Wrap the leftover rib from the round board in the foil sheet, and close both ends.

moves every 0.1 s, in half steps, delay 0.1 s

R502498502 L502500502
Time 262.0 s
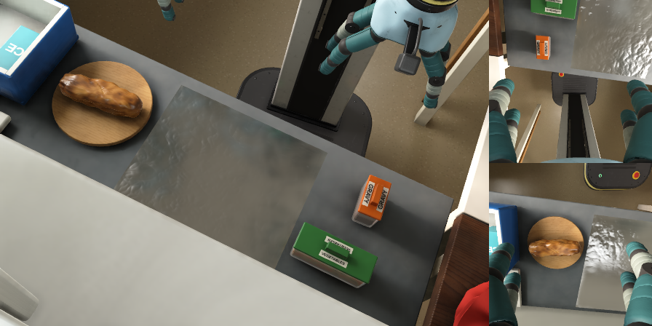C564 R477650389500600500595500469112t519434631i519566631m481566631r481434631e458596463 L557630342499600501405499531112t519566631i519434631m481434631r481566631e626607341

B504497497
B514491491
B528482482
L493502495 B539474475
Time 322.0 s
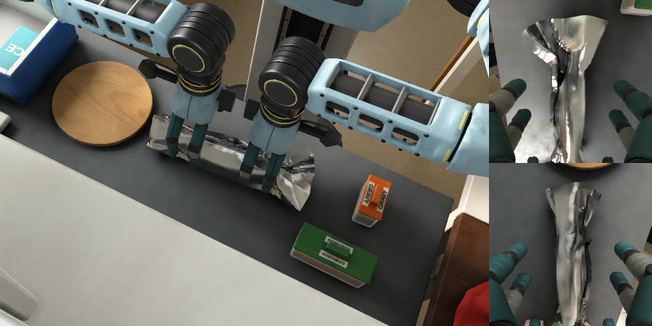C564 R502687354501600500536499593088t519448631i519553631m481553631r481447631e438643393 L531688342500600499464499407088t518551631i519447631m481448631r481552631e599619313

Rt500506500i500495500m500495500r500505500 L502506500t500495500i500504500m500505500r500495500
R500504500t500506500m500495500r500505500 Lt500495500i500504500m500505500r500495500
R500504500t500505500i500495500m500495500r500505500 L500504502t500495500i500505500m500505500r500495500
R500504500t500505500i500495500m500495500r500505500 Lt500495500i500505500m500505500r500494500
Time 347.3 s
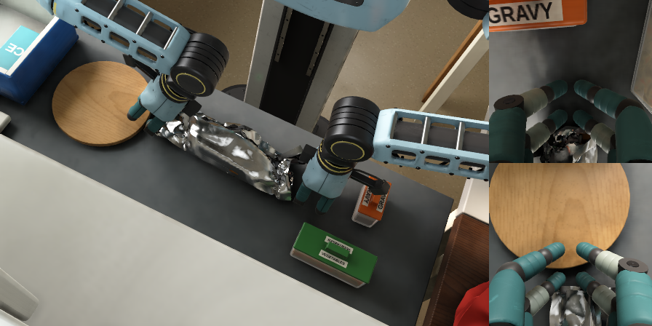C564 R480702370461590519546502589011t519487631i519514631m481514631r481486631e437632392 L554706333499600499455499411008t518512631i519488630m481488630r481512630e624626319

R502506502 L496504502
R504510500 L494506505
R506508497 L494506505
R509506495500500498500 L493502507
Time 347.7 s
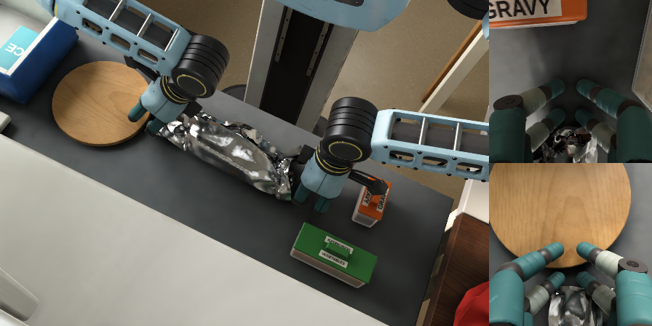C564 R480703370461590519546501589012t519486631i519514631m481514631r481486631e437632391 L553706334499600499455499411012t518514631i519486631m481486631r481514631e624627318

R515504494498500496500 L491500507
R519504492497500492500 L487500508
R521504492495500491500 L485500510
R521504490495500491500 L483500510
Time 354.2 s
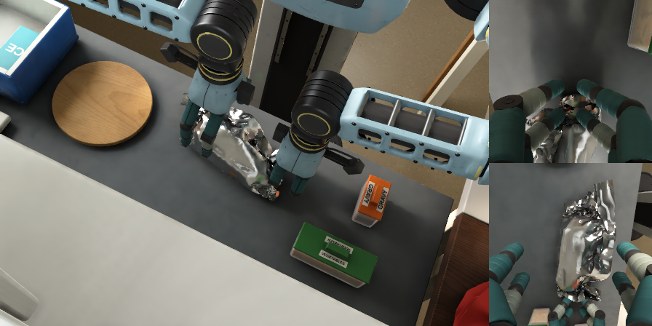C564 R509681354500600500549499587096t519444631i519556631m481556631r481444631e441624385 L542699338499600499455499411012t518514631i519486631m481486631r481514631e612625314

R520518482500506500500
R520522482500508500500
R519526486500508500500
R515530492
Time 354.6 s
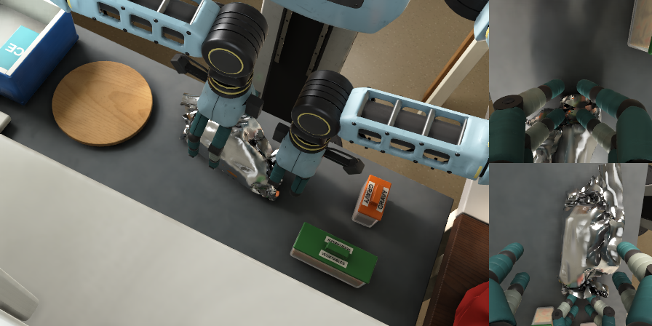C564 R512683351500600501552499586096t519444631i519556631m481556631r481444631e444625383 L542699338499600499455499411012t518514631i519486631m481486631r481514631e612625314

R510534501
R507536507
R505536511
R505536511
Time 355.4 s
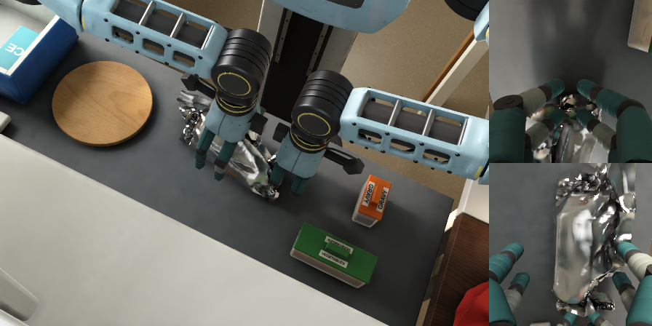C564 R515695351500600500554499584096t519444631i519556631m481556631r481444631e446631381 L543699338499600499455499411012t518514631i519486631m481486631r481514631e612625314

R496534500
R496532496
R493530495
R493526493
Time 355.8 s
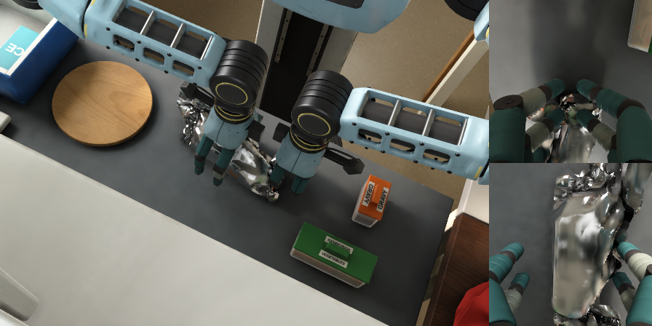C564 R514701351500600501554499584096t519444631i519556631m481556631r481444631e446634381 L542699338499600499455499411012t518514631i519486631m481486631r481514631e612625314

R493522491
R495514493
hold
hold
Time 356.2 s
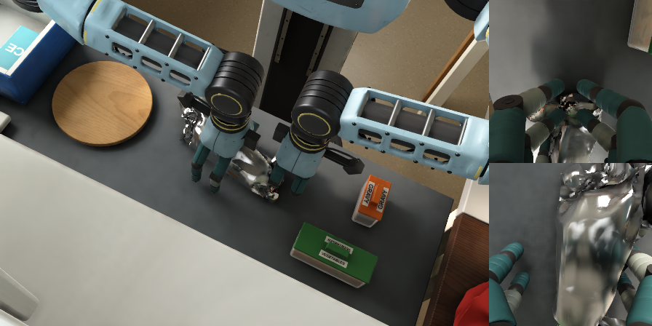C564 R514704350500600501554499584096t519444631i519556631m481556631r481444631e447635381 L542699338499600499455499411012t518514631i519486631m481486631r481514631e612625314

hold
R500498504t500506500i500494500m500494500r500505500 L500494502500502500500
R502498504t500512500i500488500m500488500r500511500 L502488502
R503498506t500512500i500488500m500488500r500511500 L504480502
R505498507t500512500i500488500m500488500r500511500 L504478504500502500500
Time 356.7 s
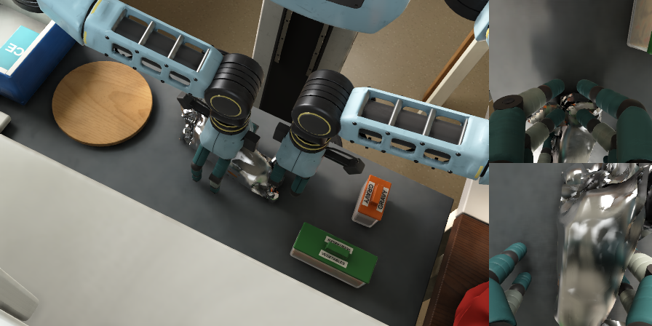C564 R514705349500600500554499584081t519452631i519549631m481549631r481451631e447635381 L543698338499600499454499411012t518514631i519486631m481486631r481514631e612624315

R505498509t500512500i500488500m500488500r500511500 L504476504
R505498509t500512500i500488500m500488500r500511500 L504474504500504500500
R503498510t500506500i500488500m500488500r500511500 L504474502
R503498510t500505500i500495500m500495500r500505500 L506474501
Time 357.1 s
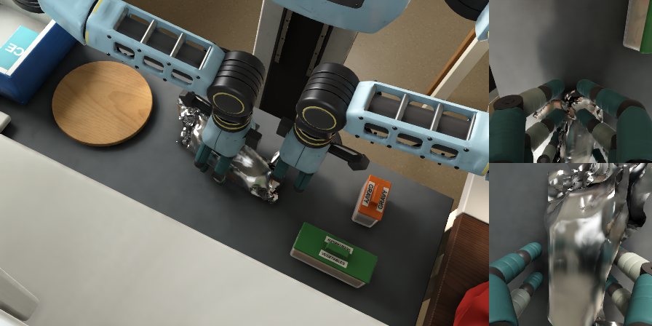C564 R514704350500600500554500584057t519465631i519538631m481538631r481462631e447635381 L543695339499600499453499412012t518514631i519486631m481486631r481514631e613623315

R503498510t500504500i500495500m500495500r500505500 L506476501500502500500
Rt500502500i500497500m500497500 L504478502
R503498506t500505499i500491499m500491499r500509498 L502484504500502500500
Rt500507499i500488498m500488498r500512498
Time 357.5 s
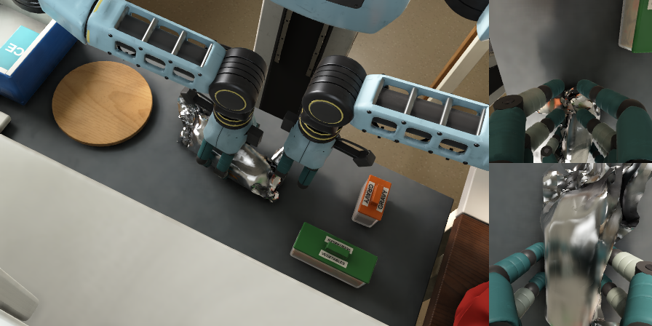C564 R515704352500600500554500584046t519469631i519532631m481532631r481467632e447635381 L544691339499600499452499412012t518514631i519486631m481486631r481514631e615621315

Rt500507499i500489498r500512498
Rt500507499i500489498m500490498
L500500502
Rm500491498
Rt500506499i500490498m500492498r500510498 Lt500503500i500497500m500496500r500503500
R500500502i500491498r500509498 Lt500515500i500485500m500484500r500515500
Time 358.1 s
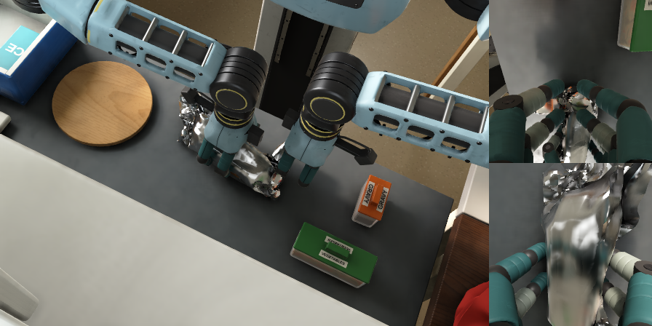C564 R515704352500600500554500584043t519471631i519530631m481529631r481469631e447635381 L544690339499600499451499413012t518514631i519486631m481486631r481514631e615621315

Rt500505499m500493499 Lt500526500i500473500m500473500r500526500
Lt500534500i500465500m500465500r500535500
Rm500492499 Lt500534499i500463499m500464499r500536499
Lt500524499i500474499r500526499
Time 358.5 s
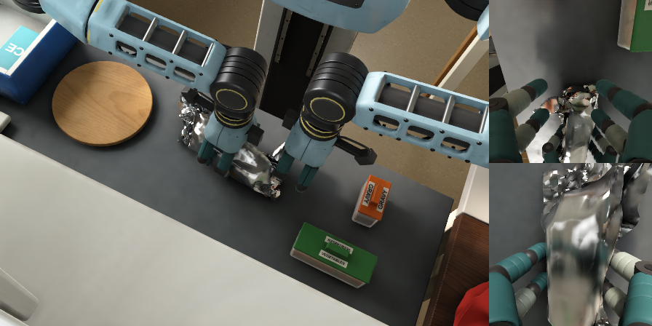C564 R515704352500600500554500584043t519471631i519531631m481529631r481469631e447635381 L544690339499600499452499413072t518545632i519457632m481457633r481543632e615621315

hold
hold
hold
Rt500506499
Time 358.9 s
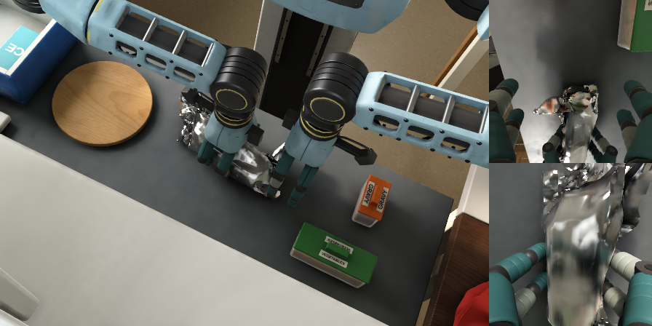C564 R515704352500600500554499584043t519471631i519531631m481529631r481469631e447635381 L544690339499600499452499413110t518563631i519437631m481438631r481563631e615621315

hold
L503502506498504500500
L507506509500510500500
Rt500505499 L509516509500512500500
L507526507500508500500
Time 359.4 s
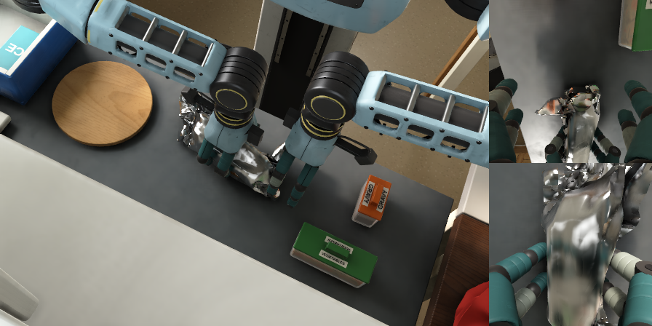C564 R515704352500600500554500584043t519471631i519531631m481529631r481469631e447635381 L545691339499600499449499414110t518563631i519437631m481438631r481563631e615621315

L504538504
Rr500509499 L500546502
Rt500506499i500489499m500491498r500510499 L500554502e490516497
L500556504
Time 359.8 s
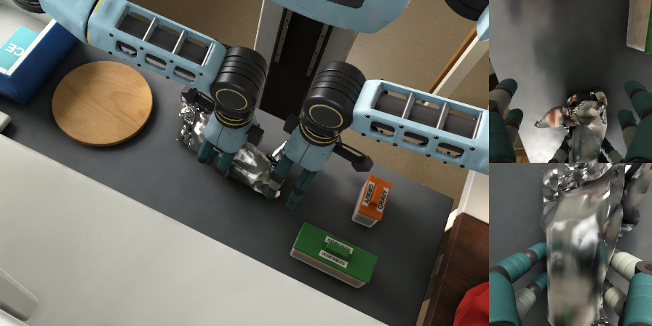C564 R515704352500600500554500584043t519471631i519531631m481529631r481469631e447635381 L545698340499600499447499415110t518563631i519437631m481437631r481563631e615625315

L500544504
Ri500490498m500492498r500509498
Rt500505499 L500508502
Ri500491498m500493498
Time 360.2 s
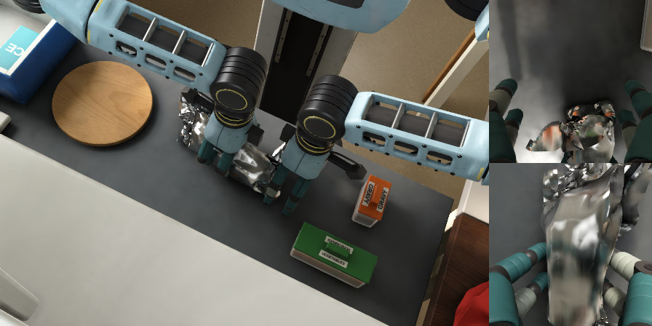C564 R515704352500600500554499584043t519471631i519531631m481529631r481469631e447635381 L546704340499600499447499415110t518563631i519437631m481437631r481563631e614626315

Rm500493499
Ri500490498m500492498
Rt500506499i500489498m500491498r500510498
hold
Rm500490498r500511498
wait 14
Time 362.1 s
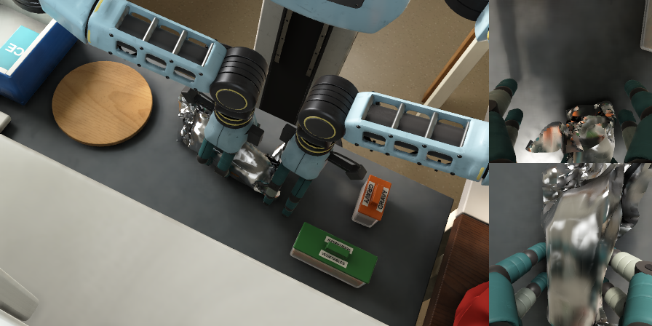C564 R515704352500600500554500584043t519471631i519531631m481529631r481470631e447635381 L545704340499600499447499415110t518563631i519437631m481437631r481563631e614626315

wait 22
Rm500491498
hold
hold
hold
hold
hold
hold
hold
hold
hold
hold
hold
hold
hold
hold
hold
hold
hold
hold
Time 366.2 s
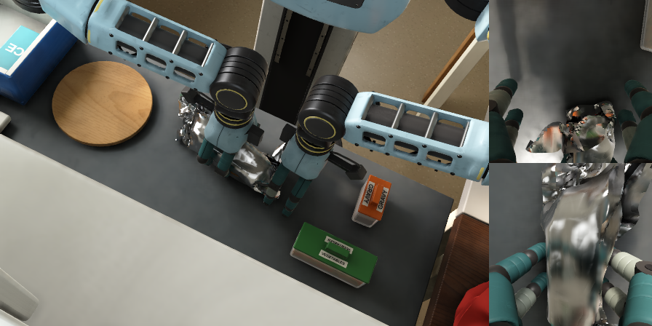C564 R515704352500600500554499584044t519471631i519531631m481529631r481470631e447635381 L545704340499600499447499415110t518563631i519437631m481437631r481563631e614626315

L498500498t500496500i500503500m500504500r500497500
L494502497t500494500i500504500m500505500r500495500
L491502493i500504500m500505500
L489504491t500495500i500504500m500505500r500495500
L489502491t500494500i500504500m500505500r500495500
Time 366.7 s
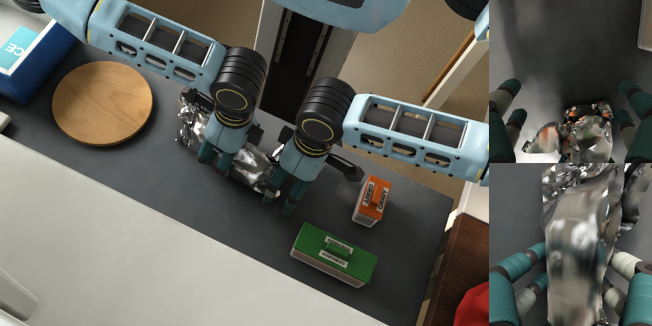C564 R515704352500600500554499584044t519471631i519531631m481529631r481470631e447635381 L545704339499600499447499415100t518558631i519441631m481443631r481558631e613626315

L489502491t500494500i500504500m500505500
L491502493t500495500i500504500m500505500r500496500
L491502493t500494500i500504500m500505500r500496500
Lt500494500i500504500m500505500r500496500
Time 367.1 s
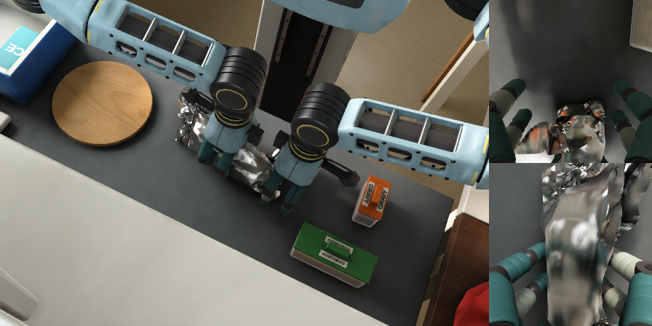C564 R515704352500600500554499584044t519471631i519531631m481529631r481470631e447635381 L543705337499600499447499415088t518551631i519446632m481448631r481553631e612627315

Lt500494500i500504500m500505500r500496500
Lt500494500i500504500m500505500r500496500
Lt500494500i500504500m500505500r500496500
Lt500495500i500504500m500505500r500496500
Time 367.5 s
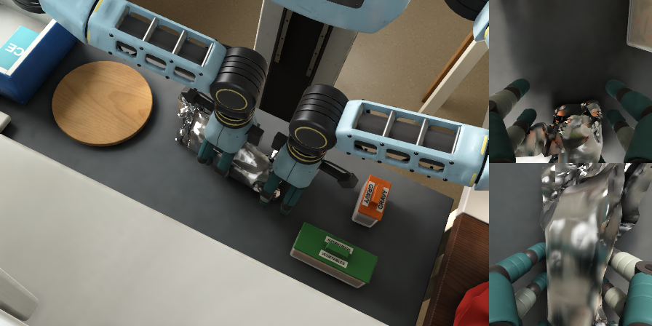C564 R515704352500600500554499584044t519471631i519531631m481529631r481470631e447635381 L542705337499600499447499415076t518543631i519450631m481454631r481549631e611627314

Ri500488498 Lt500495500i500504500m500505500r500495500
Lt500495500i500504500m500505500r500495500
Lt500495500i500504500m500505500r500495500
Lt500495500i500504500m500505500r500495500
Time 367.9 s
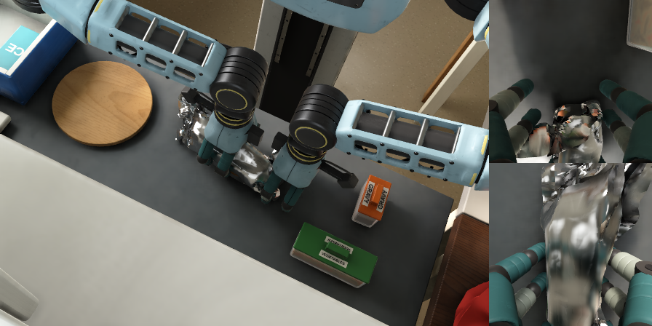C564 R515704352500600500554499584044t519471631i519531631m481529631r481470631e447635381 L542705337499600499447499415064t518536631i519455631m481460631r481543631e612627314

Lt500495500i500504500m500505500r500495500
Lt500495500i500504500m500505500r500495500
Lt500495500i500504500m500505500r500495500
Lt500495500i500504500m500505500r500495500
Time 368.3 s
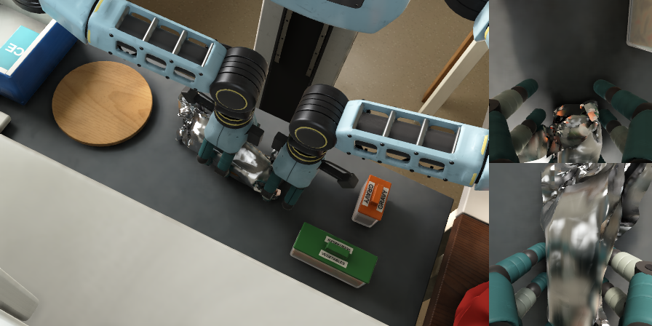C564 R515704352500600500554499584044t519471631i519531631m481529631r481470631e447635381 L542705337499600499447499415054t518530631i519460631m481465631r481538631e612627314

Lt500495500i500504500m500505500r500495500
Lt500495500i500505500m500505500r500495500
Lt500495500i500505500m500505500r500495500
Lt500495500i500505500m500505500r500495500
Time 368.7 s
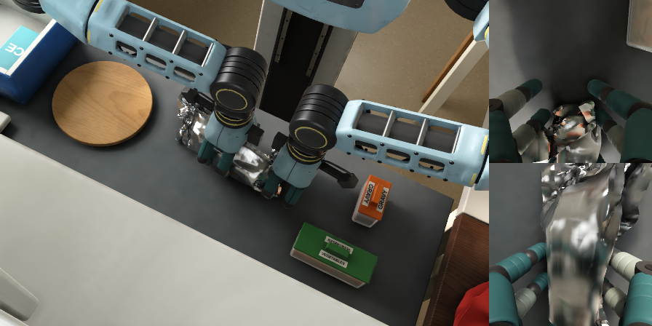C564 R515704352500600500554499584044t519471631i519531631m481529631r481470631e447635381 L542705337499600499447499415043t518524631i519465631m481471631r481533631e612627314

Lt500495500i500505500m500505500r500495500
Lt500495500i500505500m500505500r500495500
Lt500495500i500505500m500505500r500494500
Lt500495500i500506500m500505500r500494500
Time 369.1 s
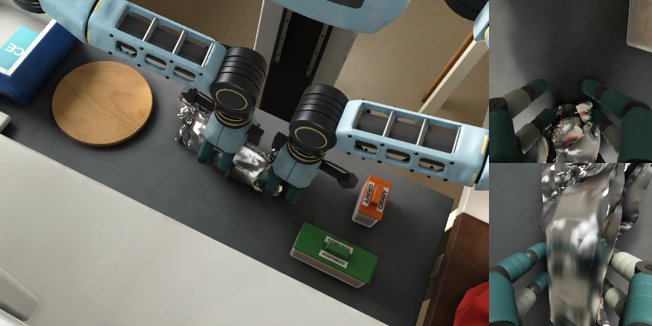C564 R515704352500600500554499584044t519471631i519531631m481529631r481470631e447635381 L542705337499600499447499415031t518517631i519470632m481476631r481528632e612627314

Lt500495500i500506500m500505500r500494500
Lt500495500i500506500m500506500r500494500
Lt500495500i500506500m500506500r500494500
Lt500495500i500506500m500506500r500494500
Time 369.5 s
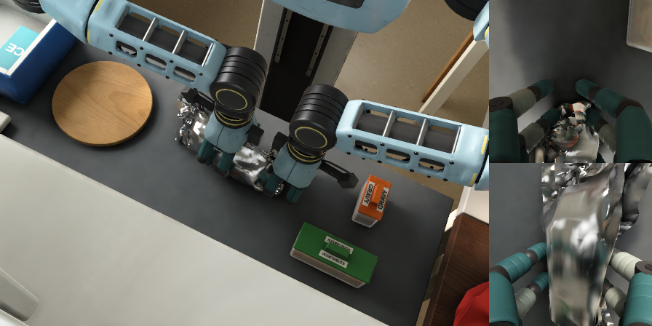C564 R515704352500600500554499584044t519471631i519531631m481529631r481470631e447635381 L542705337499600499447499415018t518511631i519477632m481482631r481521632e612627314

Lt500495500i500506500m500506500r500494500
Lt500495500i500506499m500506499r500493499
Lt500495500i500506499m500506499r500493499
Lt500495500i500506499m500506499r500493499
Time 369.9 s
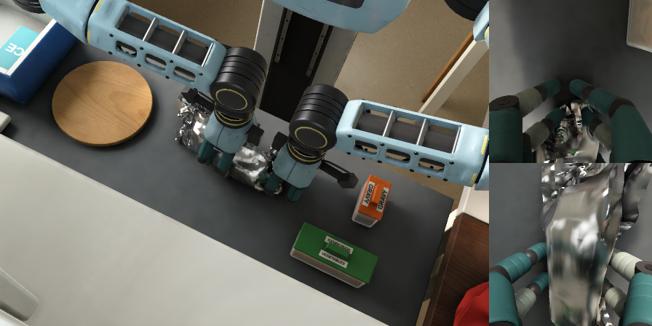C564 R515704352500600500554499584044t519471631i519531631m481529631r481470631e447635381 L542705337499600499447499415007t518506631i519483631m481487631r481517632e612627314

Lt500495500i500505500m500506500r500494500
Li500504501r500494500
Li500504501m500506500r500494500
Li500505500m500507499r500493499
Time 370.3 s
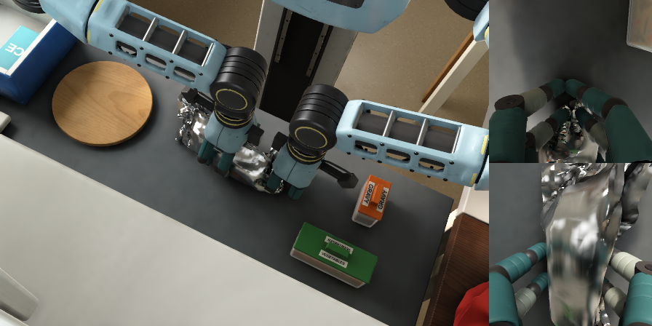C564 R515704352500600500554500584044t519471631i519531631m481529631r481470631e447635381 L542705337499600499447499415000t518501631i519487632m481491632r481512632e612627314

Li500507499m500507499r500493499
Li500508499m500507499r500492499
Li500508499m500507499r500492499
Li500508498m500503498r500497498
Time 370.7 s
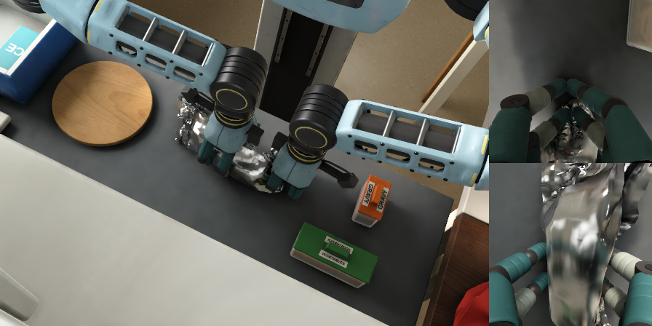C564 R515704352500600500554500584044t519471631i519531631m481529631r481470631e447635381 L542705337499600499447499415000t518503632i519490633m481493633r481509633e612627314

Li500509498
Lt500495497i500508496m500509496r500491496
Lt500491496i500512494m500514494r500485494
Lt500489495i500515493m500517493r500482493
Li500515493m500517492
Lt500490495r500482492
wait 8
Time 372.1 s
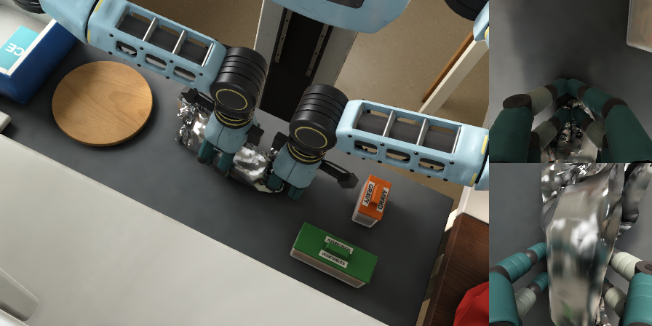C564 R515704352500600500554499584044t519471631i519531631m481529631r481470631e447635381 L542705337499600499447499415000t518502632i519491632m481493633r481509633e612627314

hold
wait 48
Lt500492496i500514494m500516493r500484493
Lt500501498i500505496m500506496r500493496
Lt500511499i500495498m500494498r500505498
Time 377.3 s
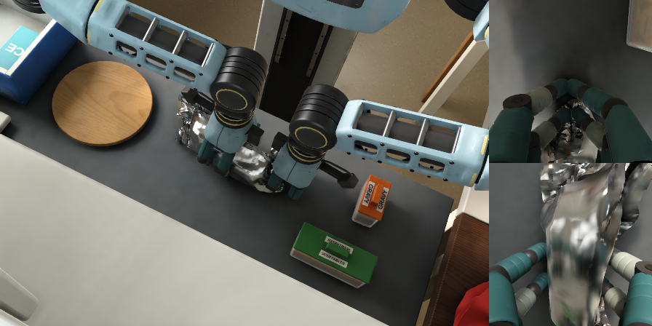C564 R515704352500600500554499584044t519471631i519531631m481529631r481470631e447635381 L542705337499600499447499415000t518503632i519492632m481493633r481509633e612627314

Lt500515499i500490499m500489498r500509498
Lt500512500m500488499r500511499
Lm500492500r500507500
Lm500497500r500503500
